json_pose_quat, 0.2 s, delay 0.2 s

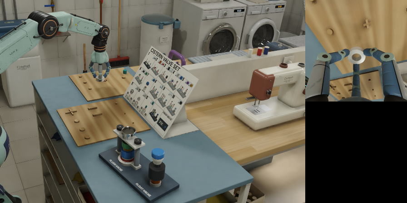R 580 322 71, 0 0 -100, 73 -68 0, 40, tips 0 -27 146, 25 15 146, -24 14 146. Base. Camera 102 -1386 902, 37 79 -48, 92 -39 6
{"arm": {"position": [0.580, 0.322, 0.071], "rotation": [0.002, -0.918, -0.397, -0.001], "gripper": 0.040, "thumb": [0.000, -0.027, 0.146], "index": [0.025, 0.015, 0.146], "middle": [-0.024, 0.014, 0.146]}, "base": [0.000, 0.000, 0.000]}

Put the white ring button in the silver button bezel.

{"arm": {"position": [0.572, 0.263, 0.105], "rotation": [0.002, -0.918, -0.397, 0.000], "gripper": 0.025, "thumb": [0.000, -0.016, 0.142], "index": [0.012, 0.006, 0.140], "middle": [-0.011, 0.006, 0.141]}}
